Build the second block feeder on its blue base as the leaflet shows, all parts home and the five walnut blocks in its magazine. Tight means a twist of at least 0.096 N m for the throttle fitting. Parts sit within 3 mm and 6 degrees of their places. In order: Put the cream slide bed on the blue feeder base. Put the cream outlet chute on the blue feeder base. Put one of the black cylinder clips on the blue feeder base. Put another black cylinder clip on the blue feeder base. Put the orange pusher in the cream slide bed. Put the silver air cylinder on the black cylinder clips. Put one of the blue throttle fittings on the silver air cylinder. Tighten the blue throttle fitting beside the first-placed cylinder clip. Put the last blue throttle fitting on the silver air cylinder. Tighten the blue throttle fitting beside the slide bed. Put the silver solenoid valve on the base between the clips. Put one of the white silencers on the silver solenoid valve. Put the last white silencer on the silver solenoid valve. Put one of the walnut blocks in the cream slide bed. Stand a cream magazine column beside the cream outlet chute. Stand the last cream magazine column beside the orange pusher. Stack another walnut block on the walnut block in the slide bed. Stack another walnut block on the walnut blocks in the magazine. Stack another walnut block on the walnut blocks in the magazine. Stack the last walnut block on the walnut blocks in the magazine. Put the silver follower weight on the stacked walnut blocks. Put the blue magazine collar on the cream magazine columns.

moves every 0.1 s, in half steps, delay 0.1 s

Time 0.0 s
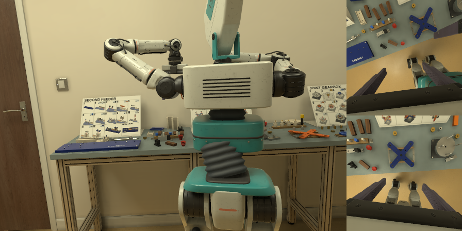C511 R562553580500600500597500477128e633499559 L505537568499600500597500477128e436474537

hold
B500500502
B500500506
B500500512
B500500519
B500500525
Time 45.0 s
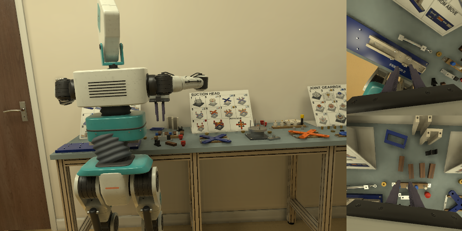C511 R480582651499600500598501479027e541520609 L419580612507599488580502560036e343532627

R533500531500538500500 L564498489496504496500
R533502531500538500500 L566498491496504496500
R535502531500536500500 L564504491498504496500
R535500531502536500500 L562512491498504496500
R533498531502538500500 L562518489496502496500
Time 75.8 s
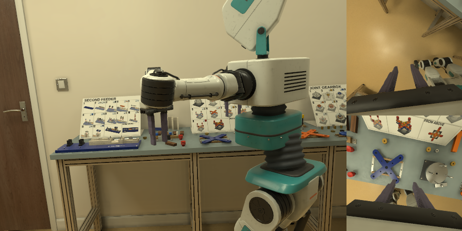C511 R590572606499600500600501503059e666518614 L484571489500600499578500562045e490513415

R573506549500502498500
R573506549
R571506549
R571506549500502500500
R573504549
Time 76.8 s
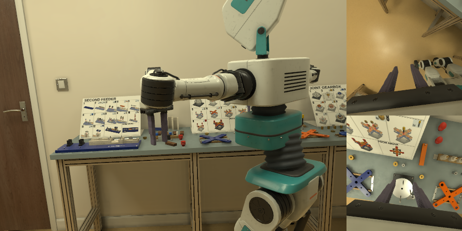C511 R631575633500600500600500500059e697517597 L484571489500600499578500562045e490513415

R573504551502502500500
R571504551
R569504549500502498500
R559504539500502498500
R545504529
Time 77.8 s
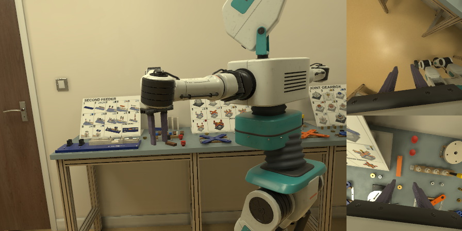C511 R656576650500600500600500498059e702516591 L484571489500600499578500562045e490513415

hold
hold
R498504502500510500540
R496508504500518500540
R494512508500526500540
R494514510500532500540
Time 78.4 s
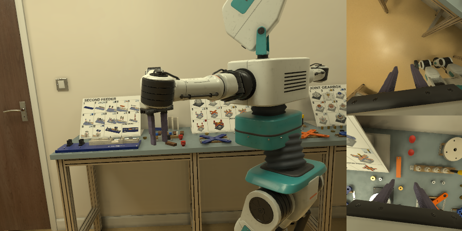C511 R655578651500600500599500486089e701516592 L484571489500600499578500562045e490513415

R494516508500534500539
R494516508500536500500
R492516510500536500500
R492516510500534500500
R494516510500534500500
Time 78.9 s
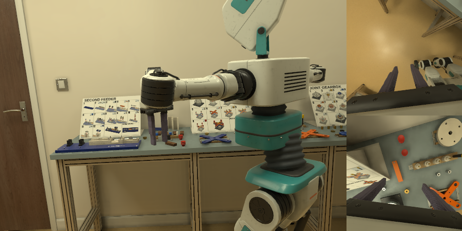C511 R653582654500600500588500453128e699517595 L484571489500600499578500562045e490513415

R494516510502534500500
R492516510502534500500
R492516508500534500500
R492516508500534500500
R492514508500534500500
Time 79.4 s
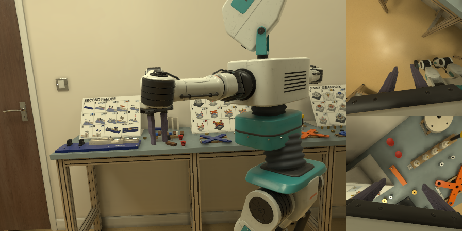C511 R651587656500600500568500427128e696519597 L484571489500600499578500562045e490513415

R492514510500534500500e492496508
R492516510500536500500 Le500500500
R492516510502536500500
R494516508500534500500e494500506
R494514508500534500500
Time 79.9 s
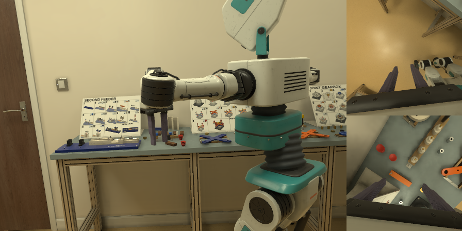C511 R649591659500600500540500408128e694519599 L484571489500600499578500562045e490513415

R494516510500534500500
R494518510500534500500
R492516510502532500500
R494512508502528500500
R496508504500520500500
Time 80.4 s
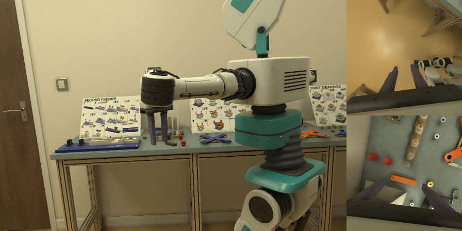C511 R647595662500600500509500400128e691520601 L484571489500600499578500562045e490512415

R498506502500512500500
R498504502500508500500
hold
hold
hold
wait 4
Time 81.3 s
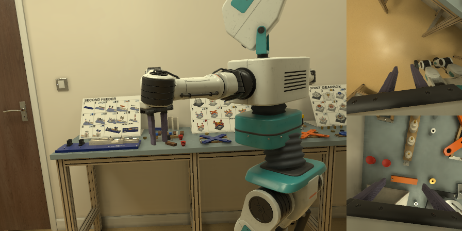C511 R647596662500600500502500400128e690521602 L484571489500600499578500562045e490512415

hold
R500512502
R500526502
R500540500
R500548498502500502500
R500540500
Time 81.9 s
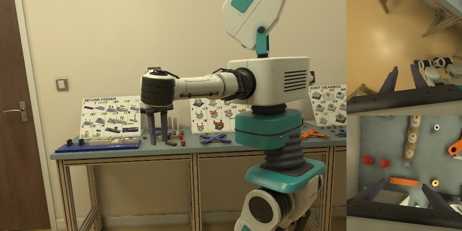C511 R647604662500600500502500400128e690522602 L484571489500600499578500562045e490512415

R502526500
R500512500
R500506500
hold
hold
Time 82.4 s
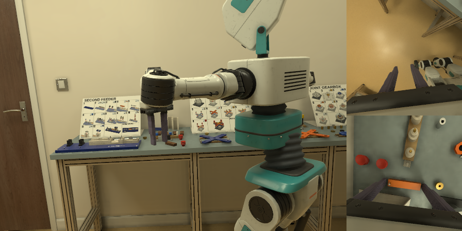C511 R647608662500600501502501400128e690523602 L484571489500600499578500562045e490512415

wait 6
R500500500500500500460
R500500500500500500460
R500500500500500500460
R500500500500500500460
R500500500500500500490
R500500500500500500490
R500500500500500500490
hold
hold
hold
hold
hold
R500476500
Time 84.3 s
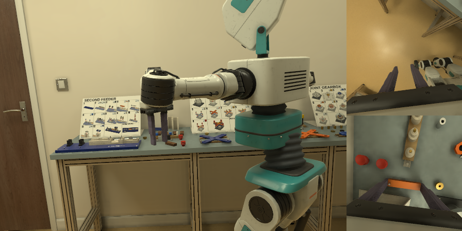C511 R647608662500600501502501400111e690523602 L484571489500600499578500562045e490512415

R500450500
R500426494500498500500
R500412484
R499416462498494500500
R501428440498490500500
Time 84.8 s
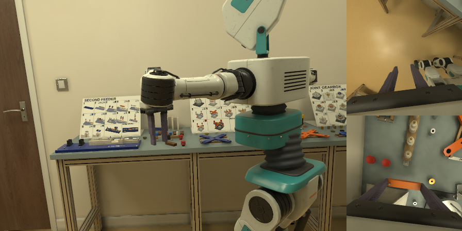C511 R647591659499600501504501400111e694519599 L484571489500600499578500562045e490512415

R499432428498488498500
R496434424498488500500
R489442426496486500500
R477452428496480500500
R455472443498474500500
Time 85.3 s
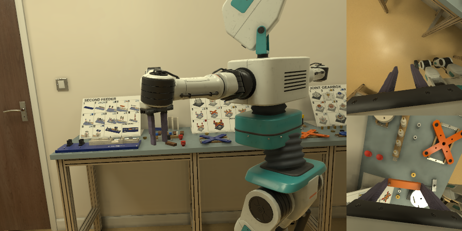C511 R645573640500600501516501401111e702515591 L484571489500600499578500562045e490512415

R437492457498468500500
R429502461498466500500
R429504461498466500500
R431500459498464500500
R431500459500464500500e461500533
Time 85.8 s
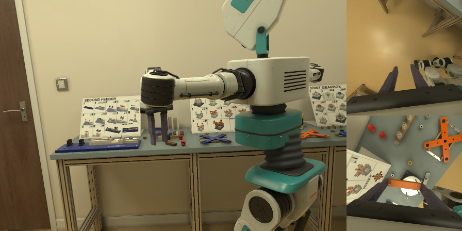C511 R628571628500600500546500411111e694517599 L484571489500600499578500562045e490512415

R429500461500466502500 Le500506500
R429500463500466502500e453498535
R431500461498466500500 Le500508500
R429500461500466500500e443494533
R431504461500466500500 Le500506500
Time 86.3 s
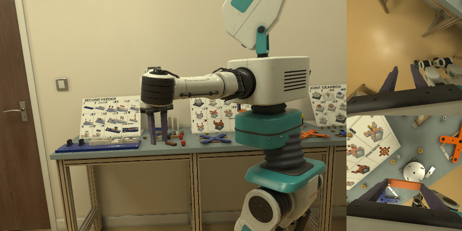C511 R609571617501600500573500431111e679518609 L484571489500600499578500562045e490512415

R429500461500466502500e437498527
R431500461498466502500 Le500508500
R431498461498466502500e430494523
R431500461500466500500
R431496463500466500500
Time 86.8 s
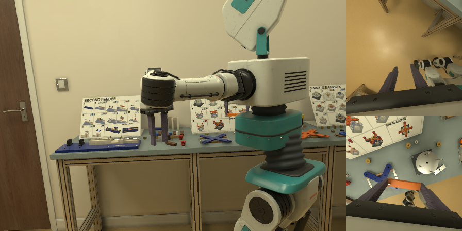C511 R589571606500600500591500459111e660517616 L484571489500600499578500562045e490514415

R433502461500466500500
R431502463500466502500
R431500461500466502500
R433500463500468502500
R449500471500474502500
